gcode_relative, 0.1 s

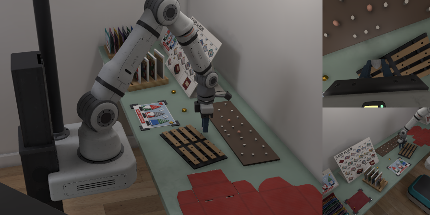R 510 146 47, 1 0 -100, -25 -97 0, 29. Base. Camera -109 -1360 1035, 24 84 -48, 96 -28 0

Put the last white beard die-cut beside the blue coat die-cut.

G91 G1 X-16.8 Y16.9 Z-0.1 A0.0 B0.0 C1.2 S27.6
